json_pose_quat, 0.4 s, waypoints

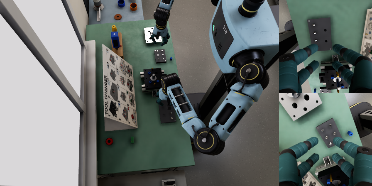R 317 -268 984, 0 0 -100, -89 46 0, 26, tips 19 -21 131, 19 21 131, -19 21 131, -19 -21 131. L 333 144 1017, 0 0 -100, 100 -8 0, 26, tips 19 21 131, 19 -21 131, -19 -21 131, -19 21 131. Base. Camera 482 577 2106, -1 -41 -91, -100 8 -2
{"right": {"position": [0.317, -0.268, 0.984], "rotation": [0.001, -0.522, 0.853, 0.000], "gripper": 0.026, "thumb": [0.019, -0.021, 0.131], "index": [0.019, 0.021, 0.131], "middle": [-0.019, 0.021, 0.131], "ring": [-0.019, -0.021, 0.131]}, "left": {"position": [0.333, 0.144, 1.017], "rotation": [0.001, -0.735, -0.678, 0.000], "gripper": 0.026, "thumb": [0.019, 0.021, 0.131], "index": [0.019, -0.021, 0.131], "middle": [-0.019, -0.021, 0.131], "ring": [-0.019, 0.021, 0.131]}, "base": [0.000, 0.000, 0.000]}

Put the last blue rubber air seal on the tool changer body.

{"right": {"position": [0.266, -0.244, 0.958], "rotation": [0.000, -0.286, 0.958, 0.000], "thumb": [0.019, -0.021, 0.132], "index": [0.019, 0.022, 0.131], "ring": [-0.019, -0.020, 0.131]}}
